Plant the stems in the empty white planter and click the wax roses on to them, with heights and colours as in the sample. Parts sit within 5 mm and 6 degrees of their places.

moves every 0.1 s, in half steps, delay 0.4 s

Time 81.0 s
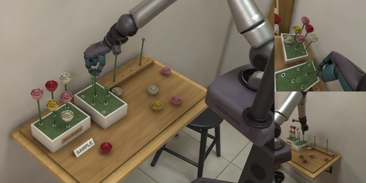C540 R473718537500600500400500506000t515538624i516554626m506544567r490541560l479540554e565605545

hold
R507510495503500503500
R509522490506500504500
R512528487509500507500
R510538487509500507500
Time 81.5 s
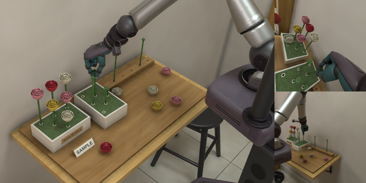C540 R473719537500600500400500506000t515538624i516554626m506544567r490541560l479540554e565606545

R508542493t501505499i501495499
R504532499506500504500t500502500i500498500
Rt500499500i500501500
Rt500497499i500503499
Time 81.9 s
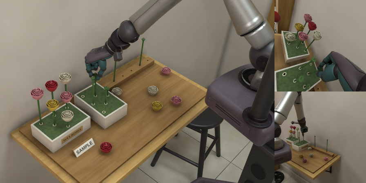C540 R474723536498600503400498506000t515538624i516554626m506544567r490541560l479540554e560604535

Rt500495499i499505499
Rt500488500i498514499m500499503r500500502l500500502
Rt500491500i499511500m500498504r500500503l500500503
Rm500499504r500500504l500500503
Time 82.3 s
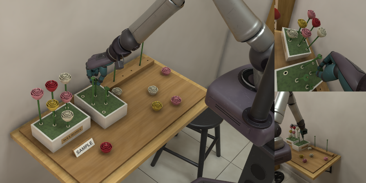C540 R474728535496600506400496506000t515536625i516555626m506544567r490541560l479540554e553605517

Rm500499503
Rm500500502r500500502l500500502
Rm500500502r500500502
hold
